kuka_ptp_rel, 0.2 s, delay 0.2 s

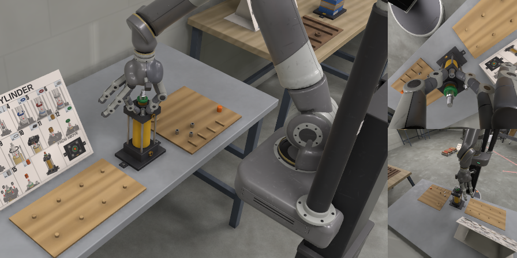R joints -19 25 -14 110 -7 54 -61, 559 64 220, 0 0 -100, 68 74 -1, 17, tips 0 -22 176, 30 113 167, 0 18 178, -30 122 159. Torso joints 830. Base. Camera -254 967 1101, 44 -65 -62, -78 -62 10

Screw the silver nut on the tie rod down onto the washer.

PTP_REL {A1 1.05, A2 -0.12, A3 1.35, A4 0.08, A5 -0.76, A6 -0.18, A7 -9.71}
GRIP(0.0)
SET_thumb({thumb_x 0.0, thumb_y 2.0, thumb_z 0.0})
SET_middle({middle_x 0.0, middle_y 1.0, middle_z 0.1})
